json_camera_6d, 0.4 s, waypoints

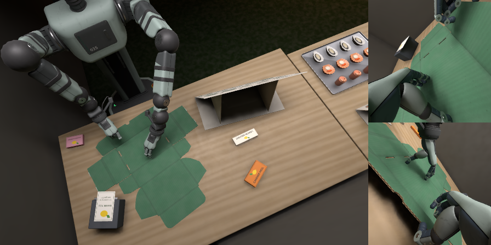R -323 54 974, 10 40 91, 59 71 -38, 23, tips 15 15 91, 13 64 92, 5 37 62, -8 34 55. L -153 112 975, 6 38 92, 54 -79 29, 81, tips 13 8 103, 18 -88 105, 3 -89 105, -11 -90 102. Base. Camera 1732, -6 -36 -93
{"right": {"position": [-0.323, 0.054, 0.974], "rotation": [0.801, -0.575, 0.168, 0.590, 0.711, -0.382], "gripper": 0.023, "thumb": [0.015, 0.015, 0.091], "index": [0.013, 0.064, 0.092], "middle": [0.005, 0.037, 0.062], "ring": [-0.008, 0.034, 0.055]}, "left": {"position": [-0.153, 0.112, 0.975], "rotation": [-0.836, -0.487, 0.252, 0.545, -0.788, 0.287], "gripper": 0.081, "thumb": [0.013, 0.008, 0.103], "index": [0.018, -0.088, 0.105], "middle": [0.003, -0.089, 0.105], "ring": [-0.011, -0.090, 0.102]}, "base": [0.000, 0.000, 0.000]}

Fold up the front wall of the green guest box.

{"right": {"position": [-0.314, 0.060, 0.958], "rotation": [0.805, -0.569, 0.167, 0.592, 0.754, -0.285], "gripper": 0.019, "thumb": [0.015, 0.018, 0.089], "index": [0.013, 0.064, 0.092], "middle": [0.005, 0.037, 0.063], "ring": [-0.008, 0.034, 0.055]}, "left": {"position": [-0.152, 0.111, 0.985], "rotation": [-0.835, -0.493, 0.245, 0.547, -0.793, 0.266], "gripper": 0.069, "thumb": [0.014, 0.006, 0.103], "index": [0.018, -0.090, 0.105], "middle": [0.005, -0.081, 0.107], "ring": [-0.011, -0.090, 0.102]}, "base": [0.000, 0.000, 0.000]}
